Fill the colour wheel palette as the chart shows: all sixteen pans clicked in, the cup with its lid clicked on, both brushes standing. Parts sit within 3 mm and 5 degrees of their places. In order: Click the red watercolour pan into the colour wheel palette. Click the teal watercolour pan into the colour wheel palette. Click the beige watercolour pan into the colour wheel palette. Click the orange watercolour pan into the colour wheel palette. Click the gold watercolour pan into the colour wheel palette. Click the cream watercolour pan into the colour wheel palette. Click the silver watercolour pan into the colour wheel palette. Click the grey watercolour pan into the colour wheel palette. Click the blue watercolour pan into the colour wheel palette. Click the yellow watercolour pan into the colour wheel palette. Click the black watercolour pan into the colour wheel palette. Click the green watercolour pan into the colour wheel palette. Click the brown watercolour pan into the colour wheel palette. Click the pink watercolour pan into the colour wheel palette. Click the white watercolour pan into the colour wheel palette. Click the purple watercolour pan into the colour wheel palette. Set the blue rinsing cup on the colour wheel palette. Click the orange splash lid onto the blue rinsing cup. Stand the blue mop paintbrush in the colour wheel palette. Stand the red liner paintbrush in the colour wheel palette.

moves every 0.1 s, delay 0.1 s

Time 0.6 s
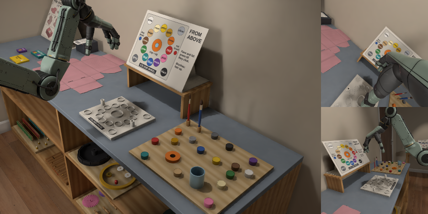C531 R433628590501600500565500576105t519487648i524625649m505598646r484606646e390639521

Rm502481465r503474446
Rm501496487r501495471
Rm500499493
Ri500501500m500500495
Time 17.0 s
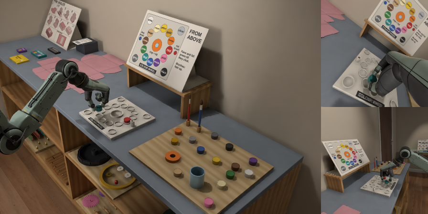C531 R430690569504600502577496563013t520534648i522577650m509554576r487552567e365671480

R501513500t503519495
R500515500
R499513500
R500511500
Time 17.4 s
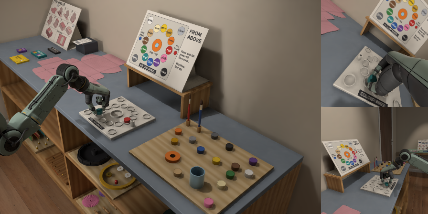C531 R430695569503600502577496563013t520533648i522577650m509554576r487552567e364672479

R500509499
R500507500
R499507500
R500507500
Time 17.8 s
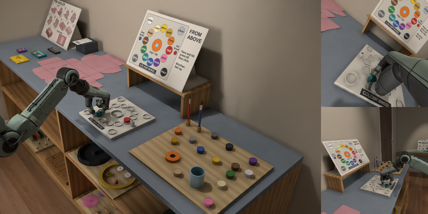C531 R430698569504600502577496563013t521533649i522577649m509554576r487552567e363672478

R500506500
R500506500
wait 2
R500504500t501510498i501491498
R500502500t500501500i500499500
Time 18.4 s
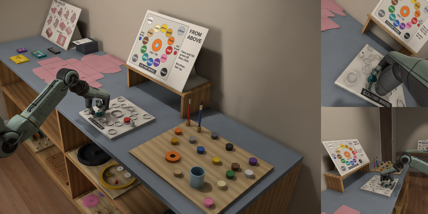C531 R430699569504600503577496563013t521533648i522577649m509554576r487552567e363672477

R500501501t500499500i500501500
R500501501
R500500500t500499500
R500497500i500501500
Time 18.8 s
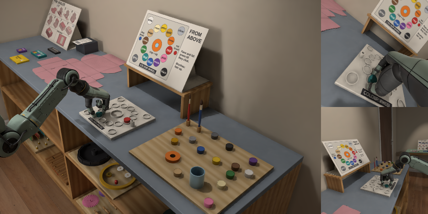C531 R430699569503600502577496563016t520531649i521579650m509554576r487552567e363672477

R499488500t501498500i500502500
R500478498t501499500
R505475492500501500500t500497500i499503500m500499502r500499502
R512478485500502500500t499498500i499503500m500499507r500498506
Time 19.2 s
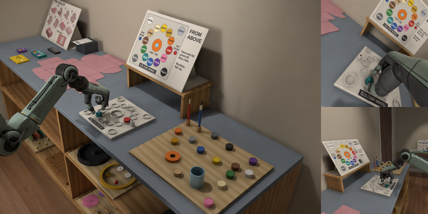C531 R430692568504600503578496563019t521530649i521581650m509554576r487552567e364672479

R525483473500503500500i499503500r500499506
R536488462499504500500t499499500m499500507r500499507
R541492457499508500500i499501500m499500507r500499506
R542495456500514500500m500500503r500498505
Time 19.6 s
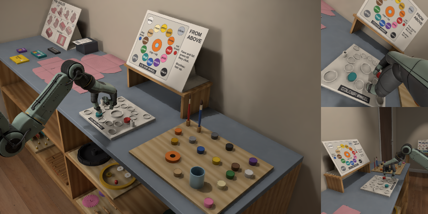C531 R442686555504600502581496558022t520528649i520584650m508552585r487550575e368671477

R543495454500517500500m500500503
R545495451499518500500m500500502
R545496450499517499500r500500501
R543497452499515499500
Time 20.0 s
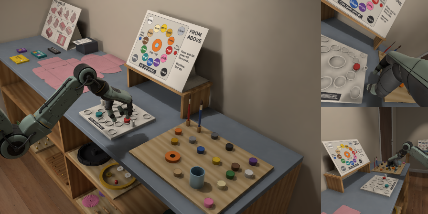C531 R462683534504600502593496536022t520527649i520585650m508552589r487548579e374671475

R543497452499513499500
R544497452499513499500
R545499451500514500500
R545499450500516500500
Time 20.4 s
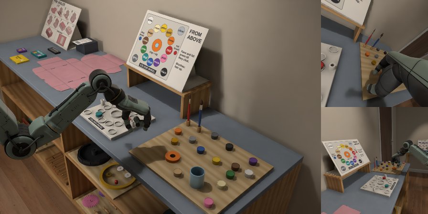C531 R482682513504600501599496516022t520527649i520585650m508552589r487548580e382668472

R544501450499518499500
R543502452499519499500
R542503454499515499500
R542504457499509499500
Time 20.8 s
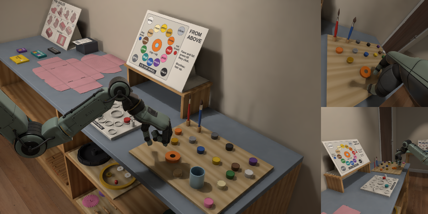C531 R502683492503600500599497490022t520527649i520585650m508552589r487549580e394664469

R536507462499505499500
R529509468499503498500
R518511480499502498500
R510511490500502499500
